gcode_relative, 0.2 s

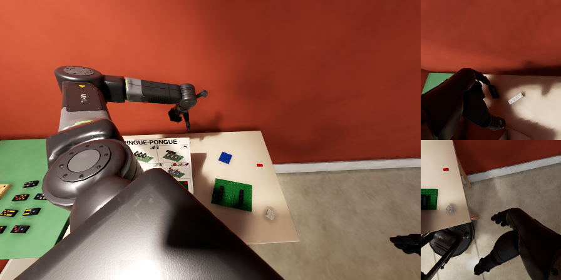R 332 -329 295, -57 29 -77, 81 8 -57, 96, tips 15 -12 123, 21 106 124, 4 106 125, -13 107 122, -28 104 102. L 354 493 191, -12 -13 -98, -13 -98 14, 57, tips 15 2 124, 15 -95 125, 6 -44 74, -10 -40 66, -22 -39 60. Base. Head 40 52. Camera 48 48 721, 47 39 -79, 64 -77 0

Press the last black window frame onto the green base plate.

T2 G91 G1 X-6.3 Y9.4 Z-6.7 A0.0 B0.0 C0.0 S56.8
